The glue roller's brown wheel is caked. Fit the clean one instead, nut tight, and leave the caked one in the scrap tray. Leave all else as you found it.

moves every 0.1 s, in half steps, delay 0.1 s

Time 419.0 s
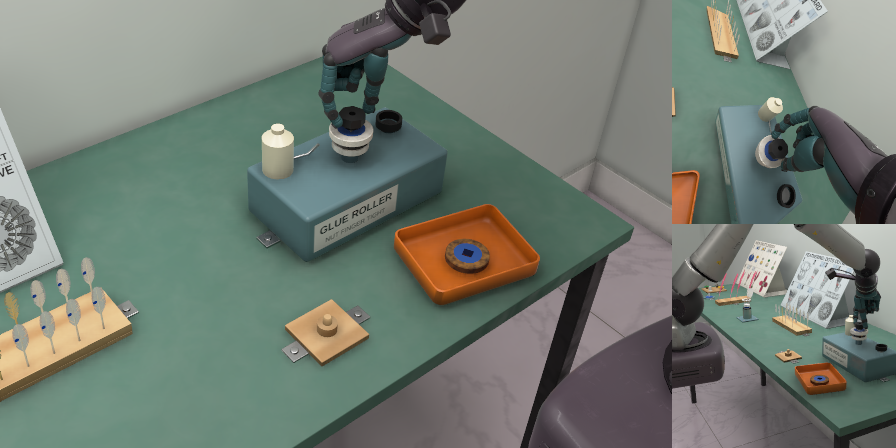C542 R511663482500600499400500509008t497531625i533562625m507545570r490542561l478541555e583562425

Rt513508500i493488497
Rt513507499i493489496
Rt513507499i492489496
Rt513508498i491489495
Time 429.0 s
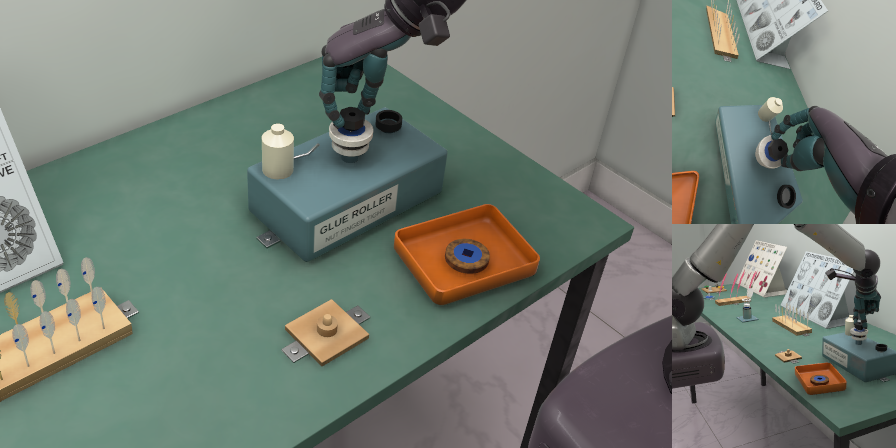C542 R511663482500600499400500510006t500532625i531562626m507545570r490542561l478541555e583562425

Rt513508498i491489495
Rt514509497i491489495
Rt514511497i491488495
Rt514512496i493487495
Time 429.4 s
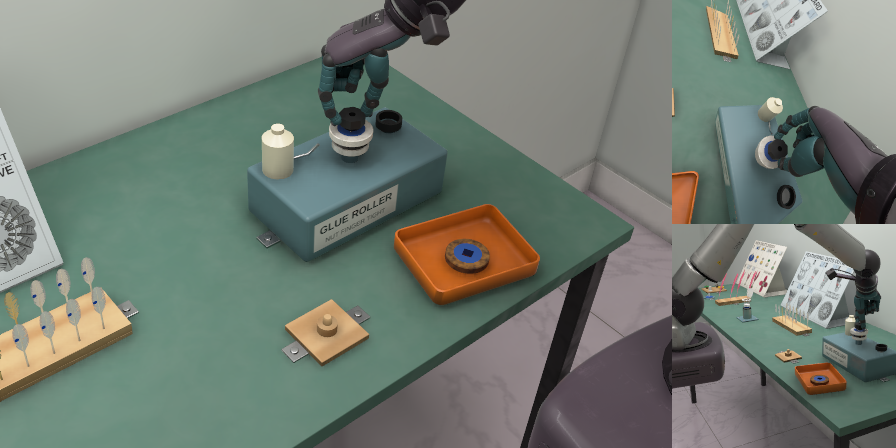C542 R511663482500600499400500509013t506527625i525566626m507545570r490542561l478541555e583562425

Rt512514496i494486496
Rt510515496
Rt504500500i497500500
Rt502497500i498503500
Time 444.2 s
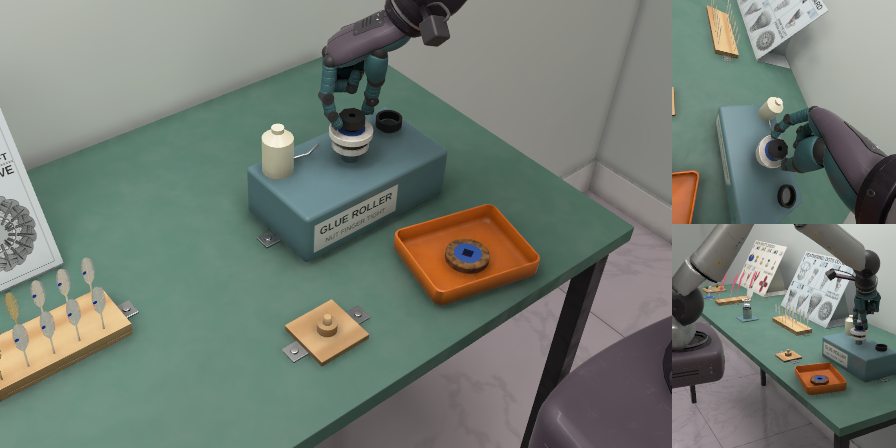C542 R511663482500600499400500509007t498532624i533561625m507545570r490542561l478541555e583562425

Rt512509500i492488497
Rt512508500i493489497
Rt512508499i492490496
Rt513509498i492490495
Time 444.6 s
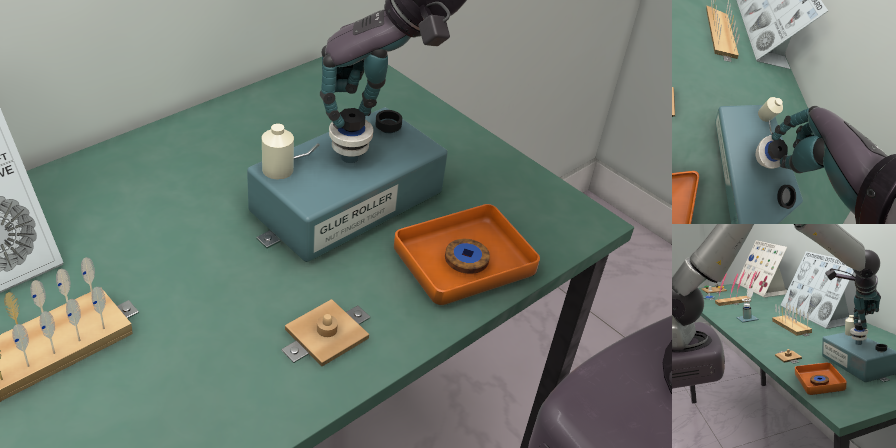C542 R511663482500600499400500510007t501531625i531562626m507545570r490542561l478541555e583562425

Rt514509497i492489495
Rt514511497i492489495
Rt514512496i492488495
Rt513514496i493487496
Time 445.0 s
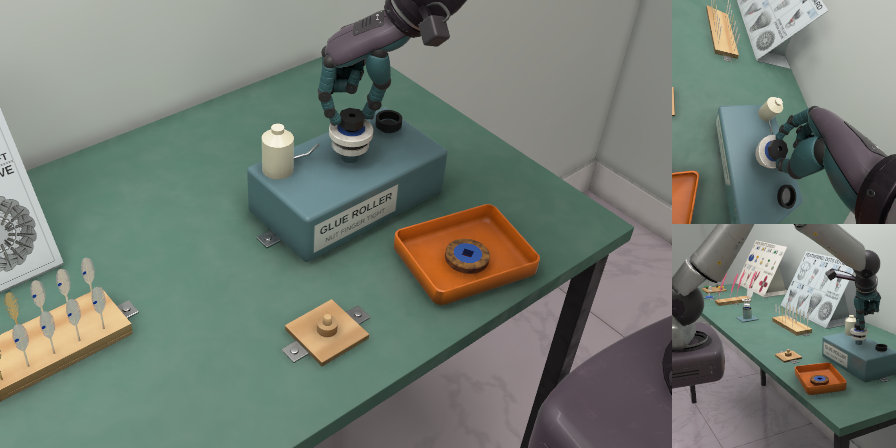C542 R511663482500600499400500509015t509526625i521567625m507545570r490542561l478541555e583562426

Rt511515496i496486496
Rt505500500i497500500
Rt502497500i498502500
Rt502495500i499504500
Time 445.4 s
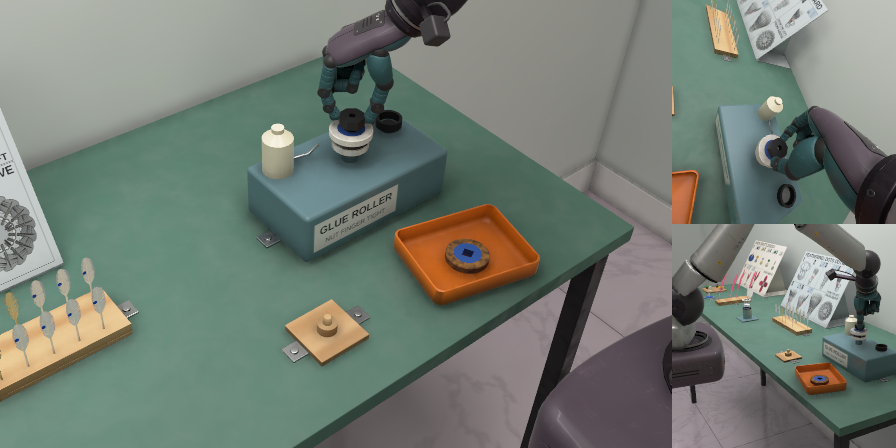C542 R511663482500600499400500510019t516523625i515569626m507545570r490542561l478541555e583562426

Rt499497500i502503500
R501500499t491499500i509501500
Rt483504500i515496500
Rt482508500i517492500
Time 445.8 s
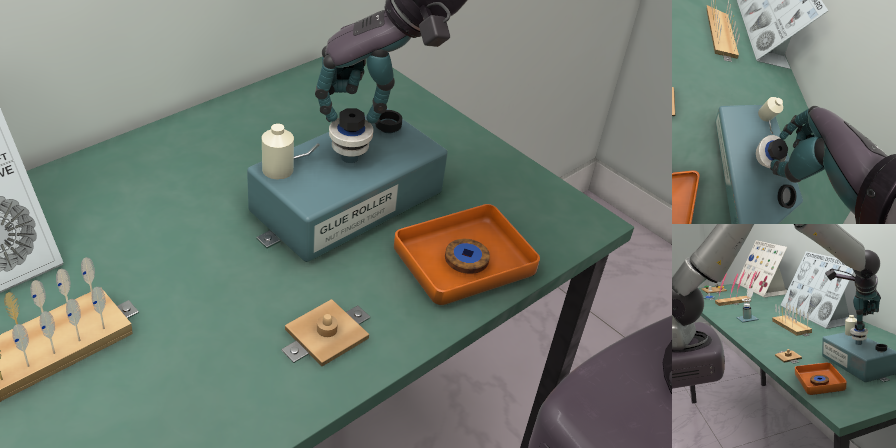C542 R511663482500600499400500510022t508521625i524571626m507545570r490542561l478541555e583562426

Rt489510499i510491499
Rt500512499i501489498
Rt508514499i493487497
Rt511513499i492486497
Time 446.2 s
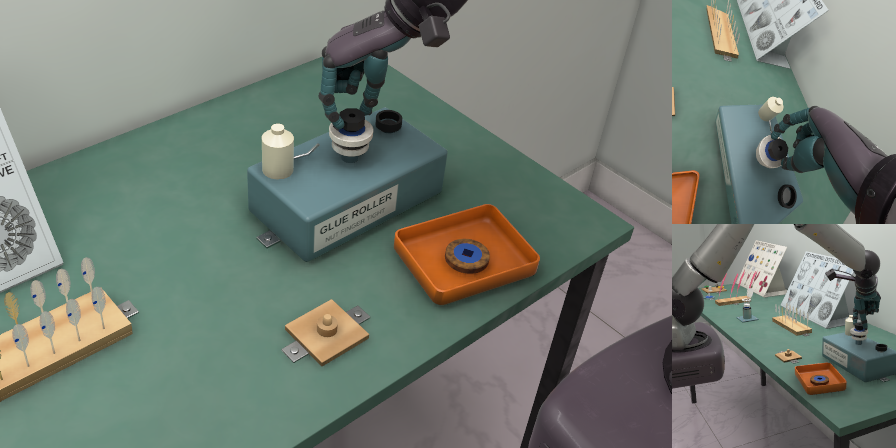C542 R511663482500600499400500510006t499532625i532561625m507545570r490542561l478541555e583562426

Rt512508500i493489497
Rt512508499i493490496
Rt513508499i492490496
Rt513509497i491490495
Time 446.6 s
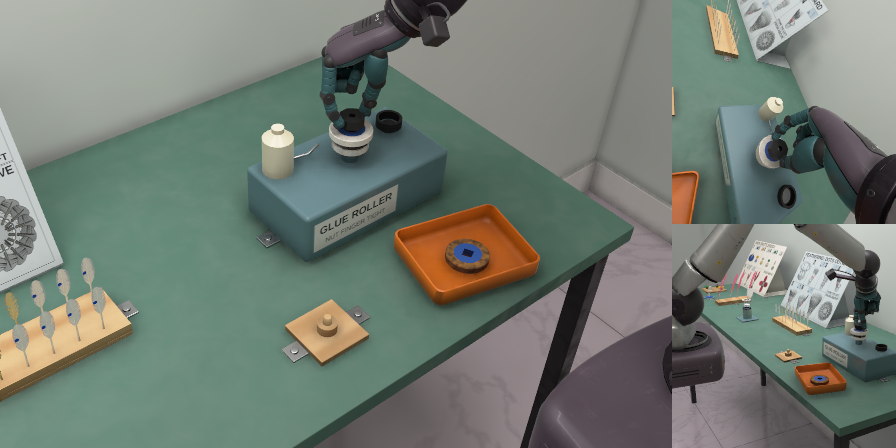C542 R511663482500600499400500509008t502530625i530562626m507545570r490542561l478541555e583562426

Rt514510497i491489495
Rt514511496i491489495
Rt514513497i492487496
Rt512515496
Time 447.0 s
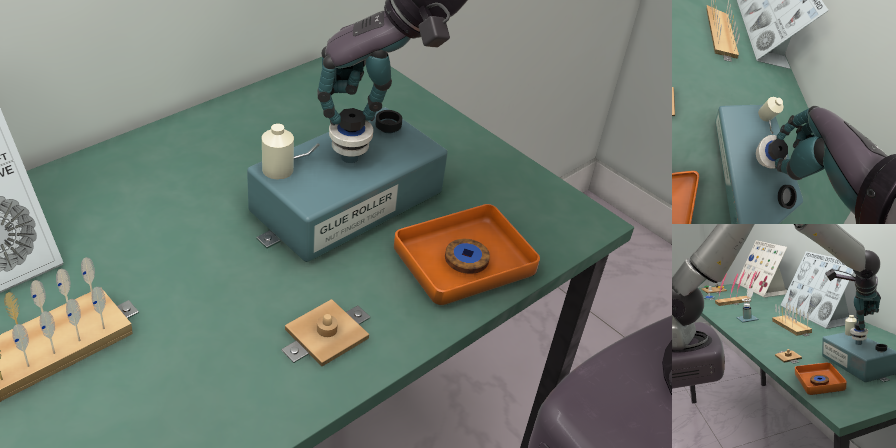C542 R511663482500600499400500509016t511525625i519567625m507545570r490542561l478541555e583562426

Rt510516496i498486496
Rt504499500i498501500
Rt502496500i499504500
Rt500496500
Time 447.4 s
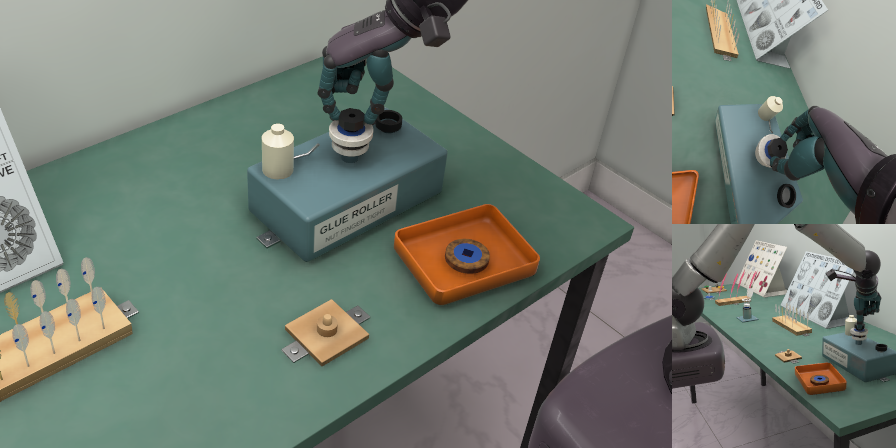C542 R511663482500600499400500510019t517523625i515569626m507545570r490542561l478541555e584562426

Rt494498499i506502499
Rt486502500i513498500
Rt481507500i517494500
Rt485509500i513492500
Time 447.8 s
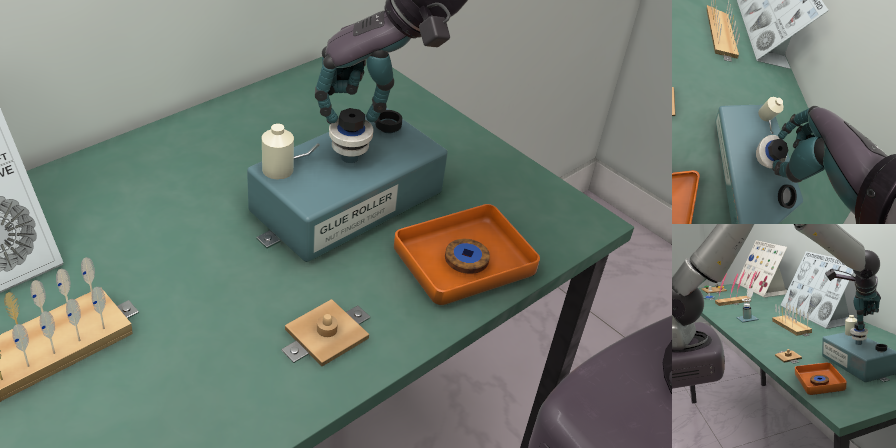C542 R511663482500600499400500509019t504523625i527569625m507545570r490542561l478541555e583562426

Rt495510499i505490499
Rt506513499i496488498
Rt511514499i492486497
Rt512508500i492489497
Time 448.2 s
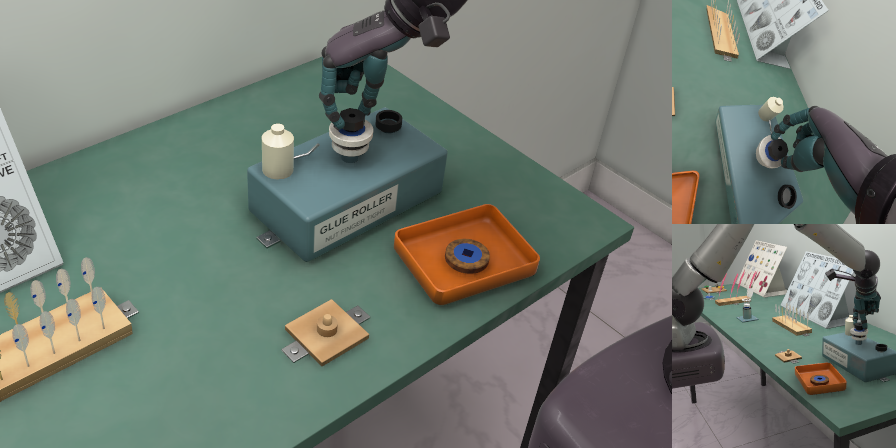C542 R511663482500600499400500510005t499533625i532561625m507545570r490542561l478541555e583562426

hold
Rt513508499i493490496
Rt513509498i492490495
Rt514509497i491489495
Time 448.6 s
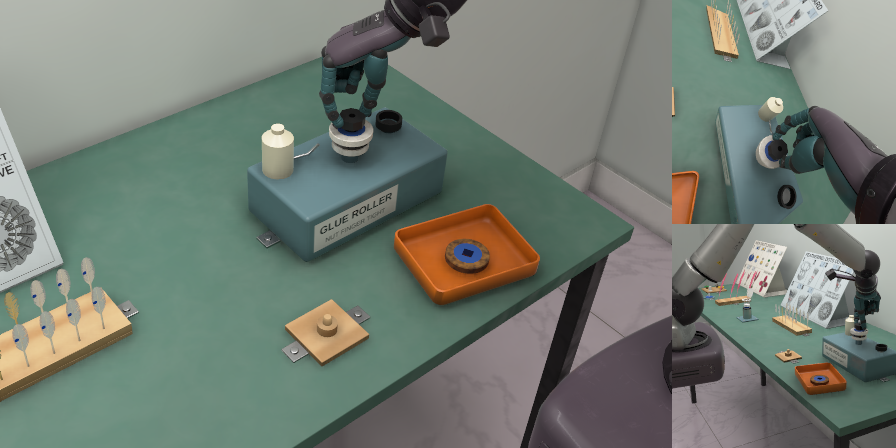C542 R511663482500600499400500509010t503530625i528563626m507545570r490542561l478541555e583562426

Rt514511496i491489495
Rt514512496i493488496
Rt512514496i494487496
Rt511515496
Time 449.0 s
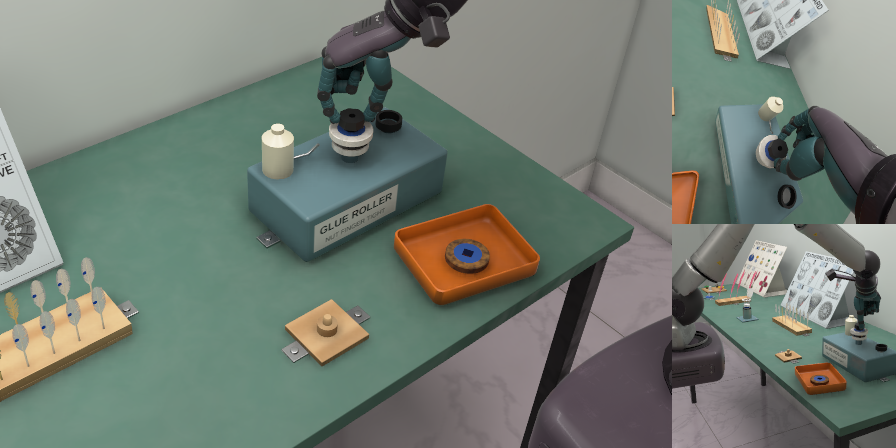C542 R511664482500600499400500510016t513525625i518567625m507545570r490542561l478541555e583562426

Rt505500500i497500500
Rt503497500i499503500
Rt503496500i499504500
Rt498497500i503503500
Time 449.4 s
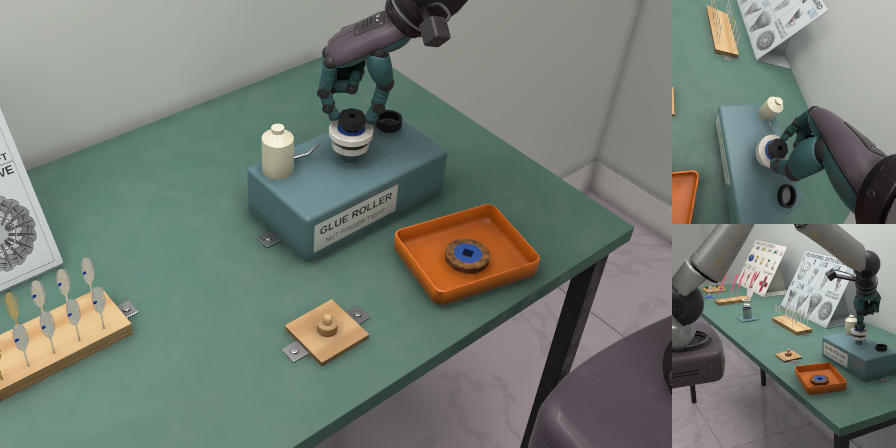C542 R511663482500600499400500509021t517522625i515570625m507545570r490542561l478541555e583562426

Rt489500500i510500500
Rt482505500i516495500
Rt482509499i516492499
Rt491510499i509491499
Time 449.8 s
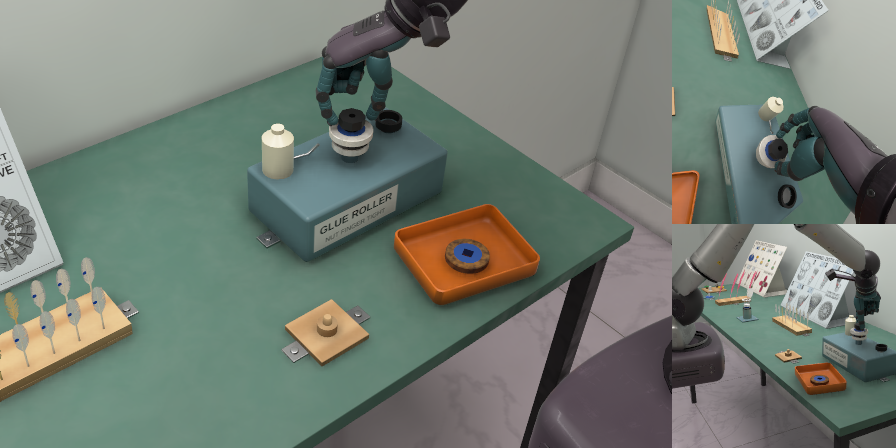C542 R511663482500600499400500509016t500525625i530567625m507545570r490542561l478541555e583562426

Rt502512499i500489498
Rt510514499i493487497
Rt510513499i491487496
Rt511508500i492489497
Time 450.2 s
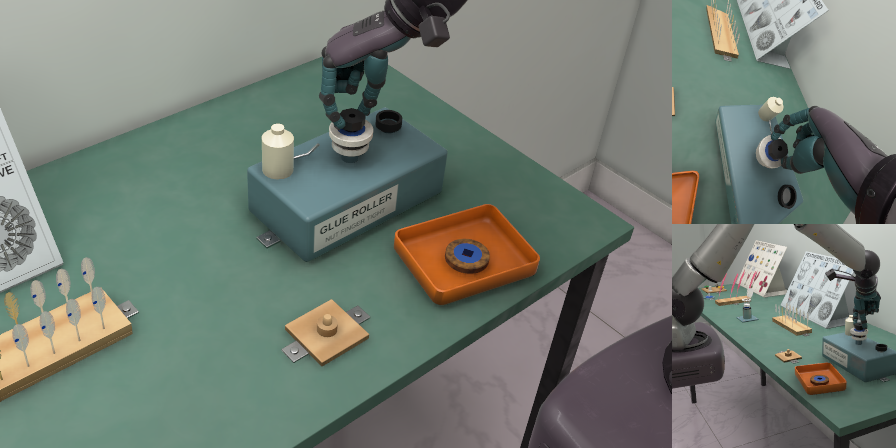C542 R511663482500600499400500510005t499533624i532561625m507545570r490542561l478541555e583562426

Rt512507500i492490497
Rt514507499i492490496
Rt515508498i492490496
Rt516509497i492490495
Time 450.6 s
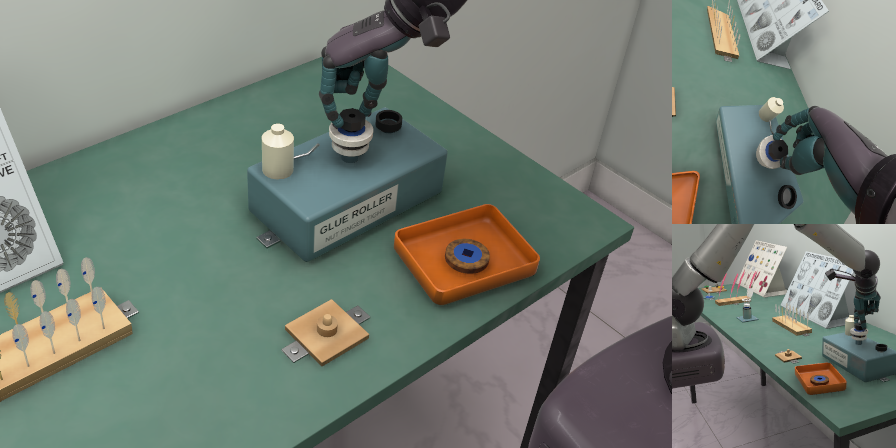C542 R511663482500600499400500509009t501530624i528563626m507545570r490542561l478541555e583562426

Rt516510497i491489496
Rt517511497i492488496
Rt517513497i494487496
hold
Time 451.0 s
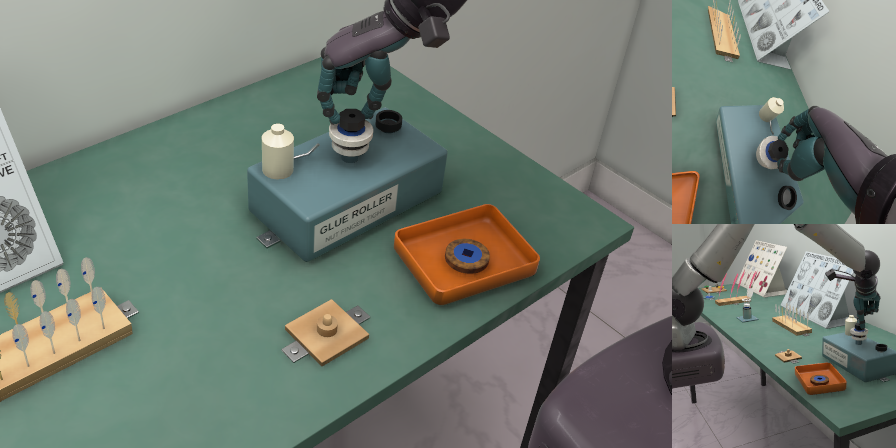C542 R511664482500600499400500509013t507527624i517566625m507545570r490542561l478541555e583562426

Rt510496501i497503500
Rt510493501i498506500
Rt507494501i499505500
Rt496498500i507502500
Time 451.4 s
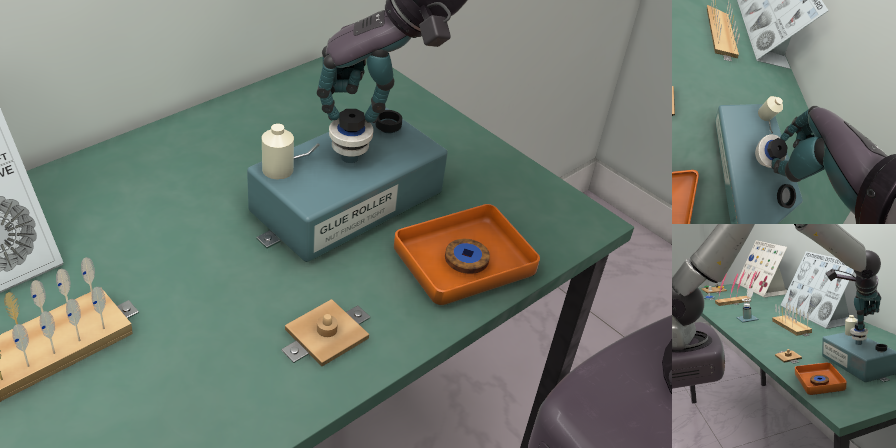C542 R511663482500600499400500509022t516521625i515571625m507545570r490542561l478541555e584562426

Rt485503500i514497500
Rt482507500i517493500
Rt487509500i512491500
Rt498511500i503490499
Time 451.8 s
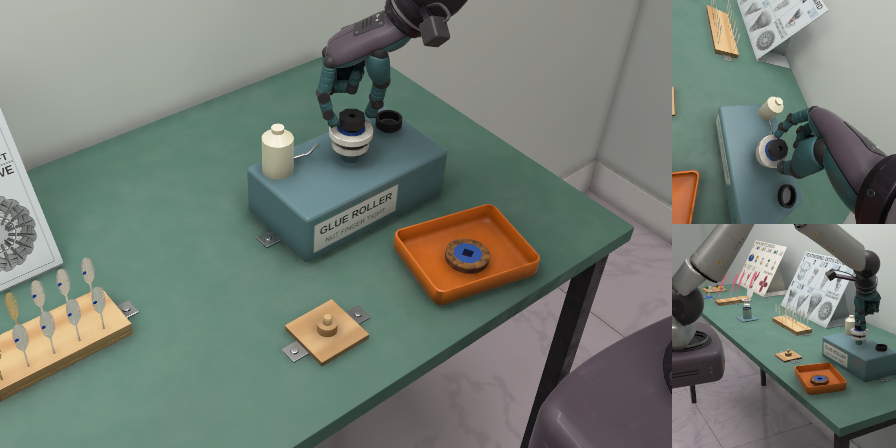C542 R511663482500600499400500510014t498526625i533565626m507545570r490542561l478541555e583562426

Rt507514499i495487497
Rt511514499i491486496
Rt512508499i492488496
Rt512507499i492489496
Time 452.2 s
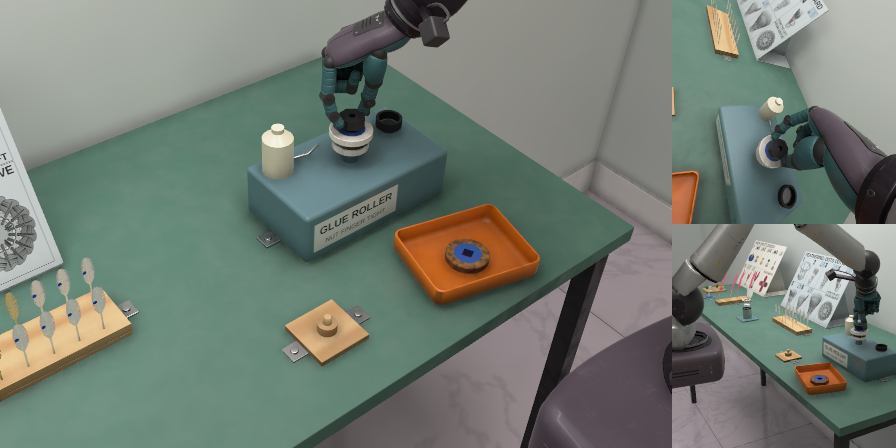C542 R511663482500600499400500510006t499533625i531562626m507545570r490542561l478541555e583562426

Rt513507499
Rt514508498i492489495
Rt516508498i492490496
Rt517509497i491489495
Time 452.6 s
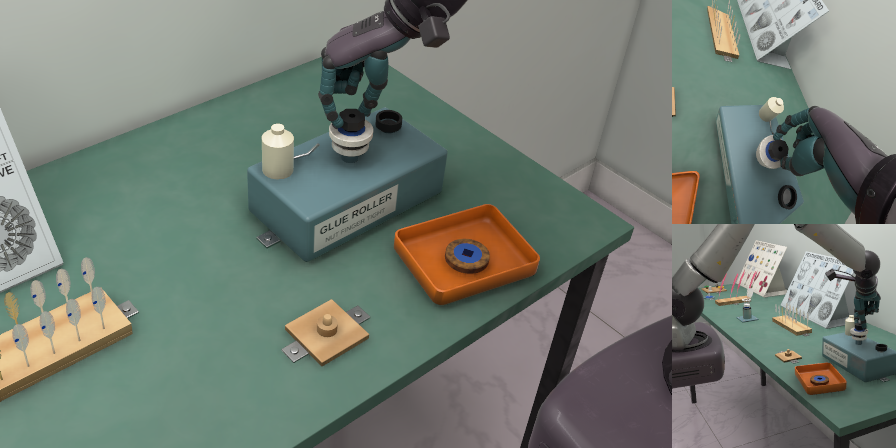C542 R511664482500600499400500509008t501531623i526564625m507545570r490542561l478541555e583562426

Rt518509498i492489496
Rt518510498i493488496
Rt518511498
Rt512509498i498489497
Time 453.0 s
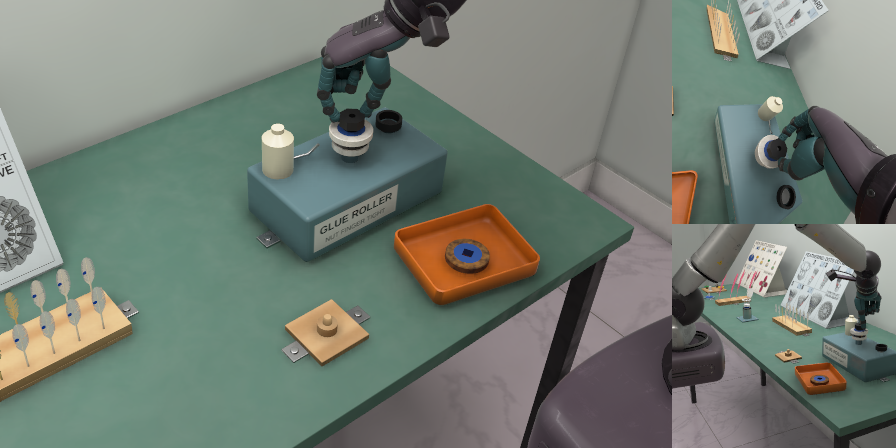C542 R511664483500600500400500509011t506529623i517566625m507545570r490542561l478541555e583562426

Rt511500500i499497499
Rt511493501i498504500
Rt511493501i499505500
Rt506495501
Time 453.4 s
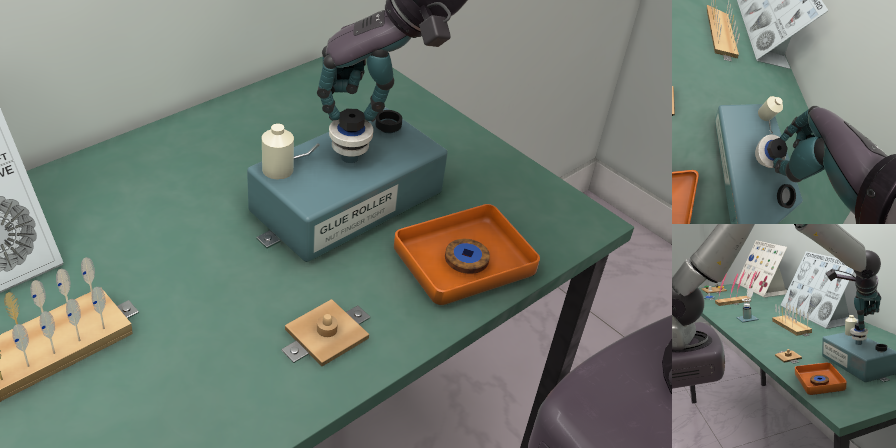C542 R511663482500600499400500509020t516522624i515570625m507545570r490542561l478541555e584562426

Rt501498500
Rt499499500
Rt499500500
Rm500500501r500500501
Rt498501500i500501500m499500502r500498504l501499503
Rt499501500
Rt499498500i500503500m500500502r500499503l501499503
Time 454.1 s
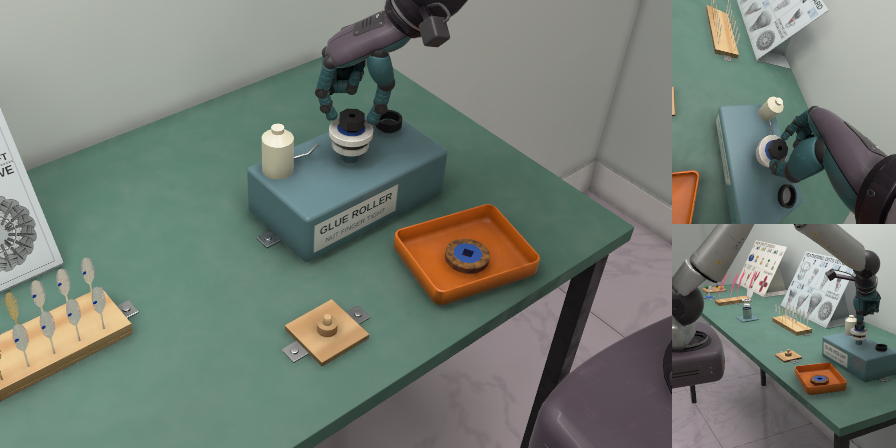C542 R511663482500600499400500510023t515521625i515572625m506545571r490541564l479540557e583562426

R501500499t500498500
hold
Rm500499501
R501500499m500499502
hold
R501502499
hold
